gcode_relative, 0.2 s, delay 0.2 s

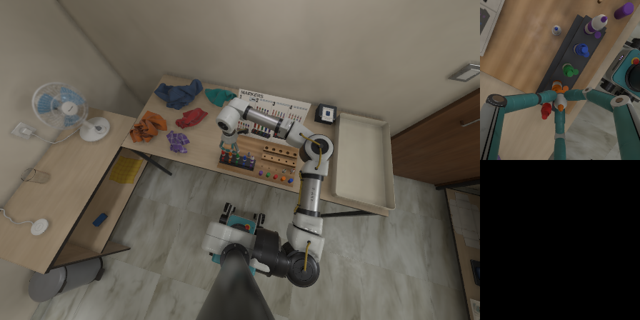R 468 175 162, 0 -1 -100, -100 -2 0, 13, tips 0 -11 199, 11 7 199, -12 7 199. Base. Camera 116 15 998, 34 11 -93, 29 -96 0

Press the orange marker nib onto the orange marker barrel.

G91 G1 X-0.2 Y0.0 Z-0.8 A0.0 B0.0 C0.0 S0.0
M100 (thumb) 0.0 -1.6 0.5
M100 (index) 1.1 0.5 0.2
M100 (middle) -1.0 0.5 0.5
